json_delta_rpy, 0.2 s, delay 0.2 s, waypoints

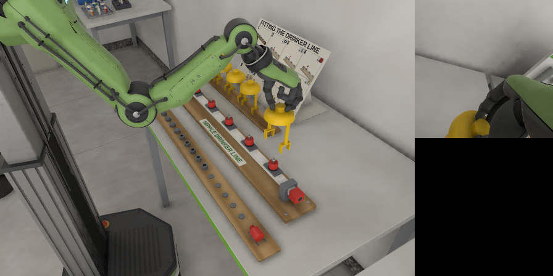R 613 -237 298, -1 0 -100, 96 -26 -1, 20, tips 14 28 124, 24 63 125, 6 64 125, -10 43 55. Base. Camera 319 -911 786, 11 77 -63, 98 -19 -7

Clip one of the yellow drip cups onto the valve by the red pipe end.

{"arm": {"position": {"x": 1.7, "y": 1.7, "z": -0.5}, "rotation": {"roll": 0.1, "pitch": -0.1, "yaw": 0.2}, "grip": 0.06, "thumb": {"thumb_x": 1.4, "thumb_y": 14.5, "thumb_z": -3.9}, "index": {"index_x": -1.3, "index_y": -7.5, "index_z": -2.1}, "middle": {"middle_x": 0.2, "middle_y": -7.1, "middle_z": -3.2}, "ring": {"ring_x": 0.1, "ring_y": -1.4, "ring_z": 1.1}}, "base": {"forward": -0.7, "left": 0.0, "turn_left": -2.6}}
